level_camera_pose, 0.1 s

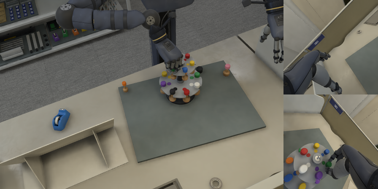R 47 822 804, -1 100 1, 68 1 -74, 9, tips 15 29 124, 15 62 126, 7 45 63, -10 43 56, -22 42 50. L 405 743 784, 0 100 0, -21 0 98, 96, tips 15 12 123, 21 -106 124, 4 -106 125, -13 -107 122, -28 -104 102. Camera 1045, -8 77 63, 99 10 0
R512706451499600501568501426009t500500500i500500500m500500500r500500500l500500500 L601686446500600500479500598096t500500500i500500500m500500500r500500500l500500500

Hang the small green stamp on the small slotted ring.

R512706451499600501568501426015t501495500i500506500m500499501r500500501
